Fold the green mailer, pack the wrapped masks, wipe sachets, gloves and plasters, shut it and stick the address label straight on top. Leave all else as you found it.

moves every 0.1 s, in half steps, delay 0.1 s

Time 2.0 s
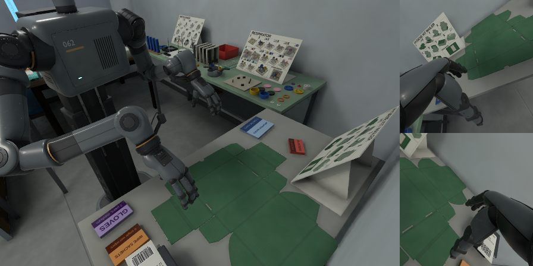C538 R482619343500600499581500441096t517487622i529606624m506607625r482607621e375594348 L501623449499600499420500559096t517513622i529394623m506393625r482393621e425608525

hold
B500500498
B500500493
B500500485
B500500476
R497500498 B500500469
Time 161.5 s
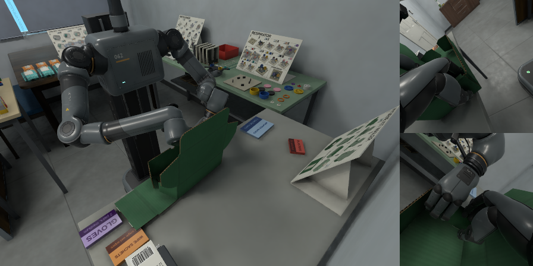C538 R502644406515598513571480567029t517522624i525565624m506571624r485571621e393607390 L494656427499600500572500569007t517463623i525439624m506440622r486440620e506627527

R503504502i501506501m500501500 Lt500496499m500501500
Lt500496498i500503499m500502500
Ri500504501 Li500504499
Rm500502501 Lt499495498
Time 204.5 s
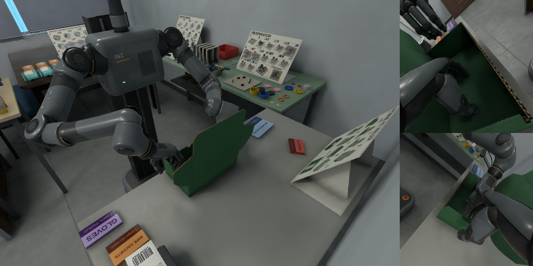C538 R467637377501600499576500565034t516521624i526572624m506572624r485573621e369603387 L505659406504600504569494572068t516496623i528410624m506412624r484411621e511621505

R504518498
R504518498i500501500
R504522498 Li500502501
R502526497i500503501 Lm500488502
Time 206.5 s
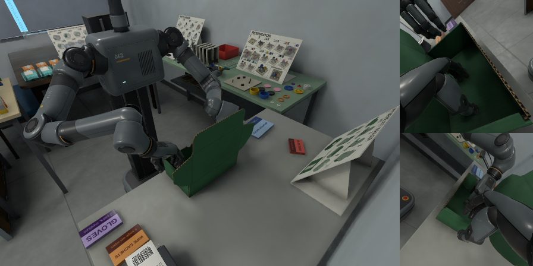C538 R467636378501600499576500565036t516521624i526574625m506575625r485573621e369602386 L505659406504600504569494572068t516496623i527412625m506411624r484411621e511620505

hold
R500500490504506501500m500499500 Li500500501
R496496478515518503500
R490494469524526505500
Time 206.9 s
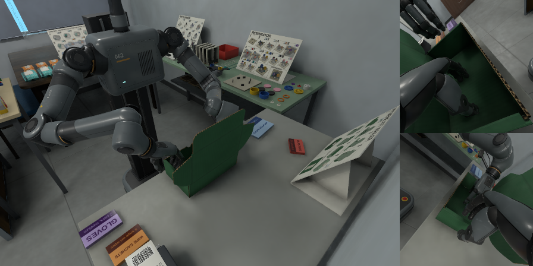C538 R467635377500600501578499562035t516521624i526573624m506573625r485573621e369602386 L505659406504600504569494572068t516496623i527412625m506411625r484411621e511620505

R490494466527528504500
R490494466524528505500 Li500499500
R493494465524528505500 Li500499499
R491496467524528505500
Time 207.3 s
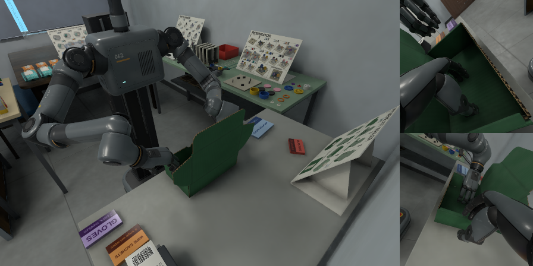C538 R464633371499598519590492544034t516521624i526573624m506572625r485573621e367602386 L505659406504600504569494572068t516496623i527412625m506410625r484411621e511620505

R490496466524528505500 Li500499499
R489494467525528506500 Li500498500m500490501
R490492469525528506500
R492492470524528505500
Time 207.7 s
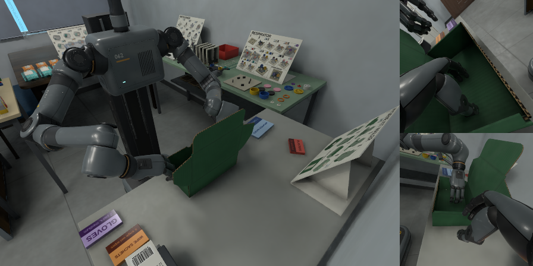C538 R462631365502593537597489522034t516521624i526573624m506572625r485573621e366602387 L505659406504600504570494572068t516496623i527412624m506410624r484411621e511620505

R492490470524528505500
R492492470524528505500
R492492470524528505500 Lm500491502
R495496469523530502500 Li500498501
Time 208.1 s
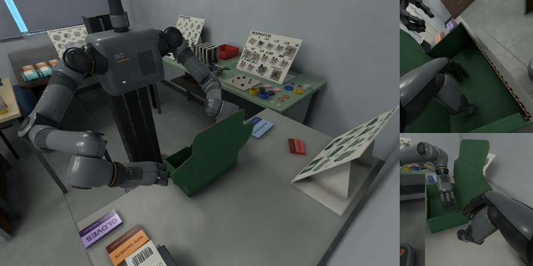C538 R460628360509585552600490499034t516521624i526573624m506572625r485573621e364602387 L505659406504600504570494572068t516496623i527412624m506410624r484411621e511620505

R500500468522530496500 Li500497501
R503506468522530496500
R508506469522530496500
R509504470521530495500 Lm500492501
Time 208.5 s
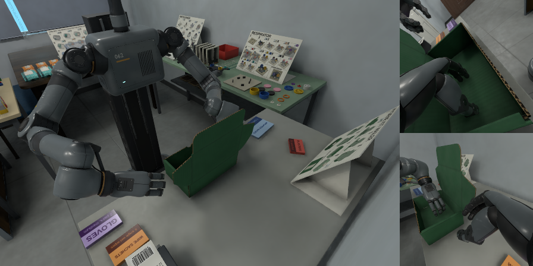C538 R460627355523575562596491475034t516521624i526573624m506572625r485573621e362603388 L505659406504600504570494572068t516496623i527412625m506410625r484411621e511620505

R509504470521530495500 Li500496499
R509502470521530495500
R508502471521530495500e484504508
R517502473519532494500
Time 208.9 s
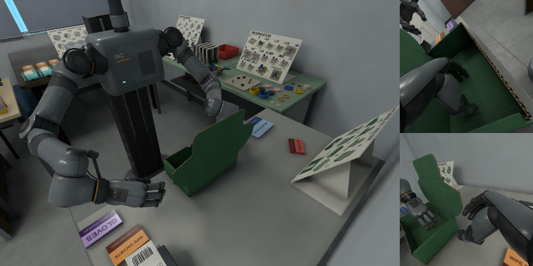C538 R462627349540564566588493453034t516521624i526573624m506572625r485573621e360606390 L505659406504600504570494572068t516496623i527412625m506410624r484411621e511620505

R534504480517532493500 Lm500492502
R546508491516532494500
R549508503513530495500 Lm500493502
R544508521508526496500
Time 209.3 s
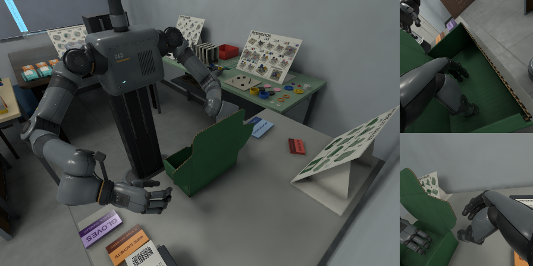C538 R470626346558553562574497433034t516521624i526573624m506572625r485573621e359608392 L505659406504600504570494572069t516496623i528410625m506410624r484411621e511620505

R536510543501520498500
R512506555500514500500 Lm500492502
R482504561500512500500
R465504563500516500500 Li500500501
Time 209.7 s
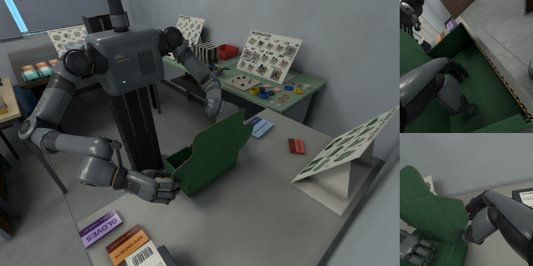C538 R475627354566551555565497424034t516521624i526573624m506572625r485573621e353610396 L505659406504600504570494572069t516496623i528409624m506411624r484411621e511620505

R469506571500522500500 Li500501500
R483504562501520498500i500498500 Li500501500
R497500532 Li500501500
R505500506 L502526504m500491502
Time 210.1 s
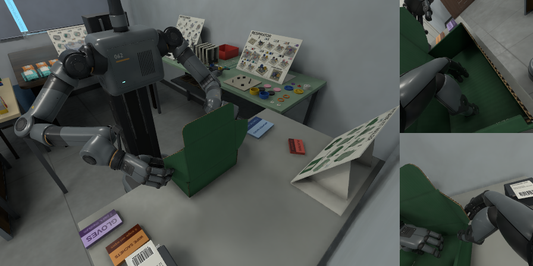C538 R469627369574551543552496415036t516521624i526575625m506573625r485573621e340613406 L505659405504600504570494572069t516496623i528409625m506412625r484411621e511620505

Ri500496500 Li500502500m500491502
R504504498i500496500
Ri500496500 Lm500490502
R510506517502506501500i500496500 Li500502500
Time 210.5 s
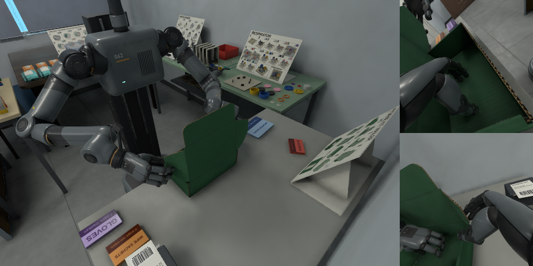C538 R469627369574551544553496415035t516521624i526574625m506573625r485573621e340614407 L505659405504600504570494572068t516496623i527410625m506412625r484411621e511620505

R518506544502522501500e529582577
R527506558500534500500i500497499 Li500502500
R535504554500538500500
R544502541500538500500 Lm500490501
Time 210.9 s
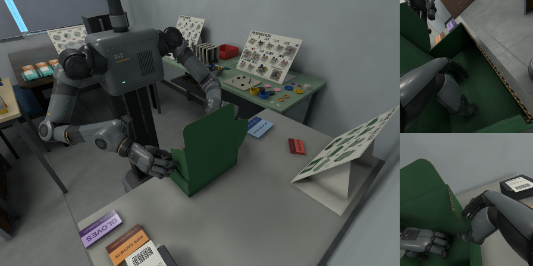C538 R473627378581551530537496407034t516521624i526572625m506572625r485573621e346627421 L505659406504600504570494572068t516496623i527411624m506411625r484411621e511620505

R550502526502536501500 L500526503
R560502513502536501500
R569500500500536503500e600522542 Lm500490502
R575502492500534503500e583506500 Li500501501
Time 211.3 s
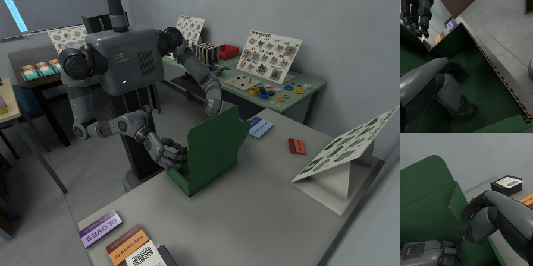C538 R483626383586550507510497401033t516521624i526570624m506572625r485573621e366640442 L505659406504600504569494572068t516496623i527412624m506411624r484411621e511620505

R571506486500530500500i500501501e567498474
R556510486500524500500e551496470
R540508484500514500500i500502501e535494471
R523504485502506501500i500502500e519494479
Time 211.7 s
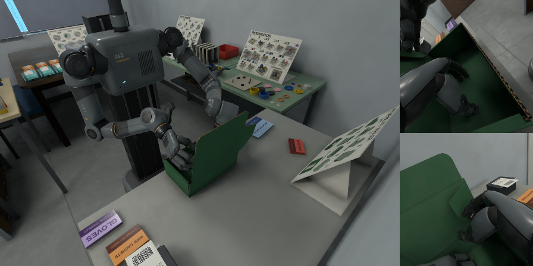C538 R496626380586551489489496401033t516521624i526570625m506572625r485573621e380641439 L505659406504600504569494572068t516496623i527411625m506410625r484411621e511620505

Re510498490 Li500501500m500491501
R505504493i500503500
Ri500504500
hold
Ri500505501
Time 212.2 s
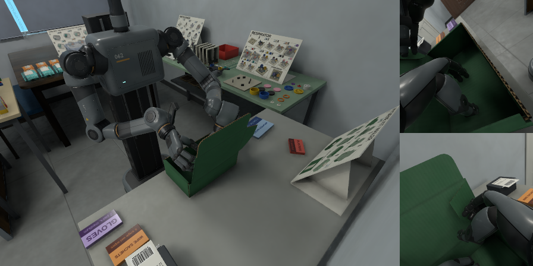C538 R498626379585551488488497401033t516521624i526570624m506572625r485573621e383640436 L505659406504600504569494572068t516496623i527411625m506410625r484411621e511620505

hold
Ri500505501
R483504500500496500500i500505501e469498488
R449504510500484500500e429500496
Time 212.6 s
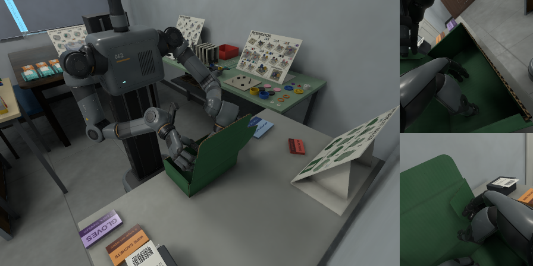C538 R498626379585551488488497401034t516521624i526571625m506572625r485573621e383640436 L505659406504600504569494572068t516496623i527411625m506410625r484411621e511620505

R427502510500474500500 Li500500499m500492501
R424500500500472500500i500502500
R433500487502470501500i500501500
R440502477502468501500i500498500
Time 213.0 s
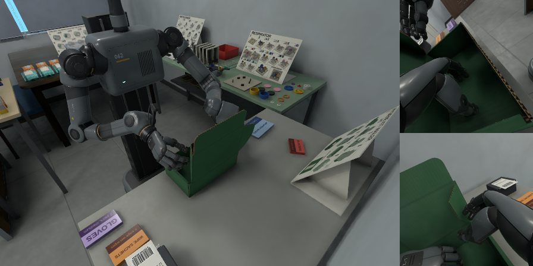C538 R482626381586551503506496400036t516521624i526576625m506572625r485573621e365639434 L505659406504600504570494572068t516496623i527411624m506411624r484411621e511620505

R448502470500466500500i500497500 Li500500501m500491502
R454500465500466500500
R459502464502468501500e419406418
R462502463502468501500
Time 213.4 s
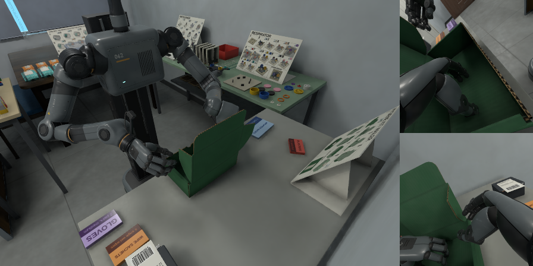C538 R470626376583551524530496405035t516522624i526573625m506572625r485573621e345627422 L505659406504600504570494572068t516496623i527411625m506411624r484411621e511620505

R469502468500476500500 Lm500492502
R484502481500488500500
hold
hold
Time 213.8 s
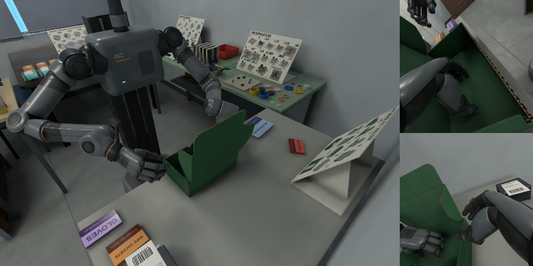C538 R465626372578551536544496410035t516522624i526573625m506572625r485573621e333609409 L505659406504600504570494572068t516496623i527412625m506411625r484411621e511620505

hold
Li500499500
L500516503
L500498503
L499490502
